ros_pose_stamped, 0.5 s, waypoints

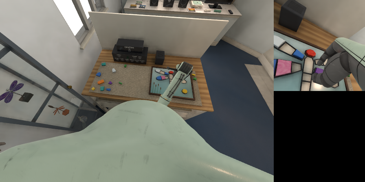R 645 -275 74, 0 0 -100, 94 -35 0, 14, tips 19 32 149, 20 79 150, 8 53 88, -13 49 80. Camera 94 6 746, 47 6 -88, 12 -99 0
pose: {position: {x: 0.6455, y: -0.2754, z: 0.0736}, orientation: {x: 0.823, y: 0.568, z: 0.000, w: 0.001}}
gripper: {position: 0.0144}
thumb: {thumb_x: 0.0194, thumb_y: 0.0323, thumb_z: 0.1486}
index: {index_x: 0.0203, index_y: 0.0791, index_z: 0.1499}
middle: {middle_x: 0.0080, middle_y: 0.0525, middle_z: 0.0884}
ring: {ring_x: -0.0133, ring_y: 0.0486, ring_z: 0.0796}

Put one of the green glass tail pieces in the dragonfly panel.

pose: {position: {x: 0.6099, y: -0.1307, z: 0.0820}, orientation: {x: 0.831, y: 0.556, z: -0.001, w: -0.001}}
gripper: {position: 0.0111}
thumb: {thumb_x: 0.0194, thumb_y: 0.0325, thumb_z: 0.1484}
index: {index_x: 0.0205, index_y: 0.0764, index_z: 0.1504}
middle: {middle_x: 0.0080, middle_y: 0.0529, middle_z: 0.0898}
ring: {ring_x: -0.0133, ring_y: 0.0487, ring_z: 0.0802}
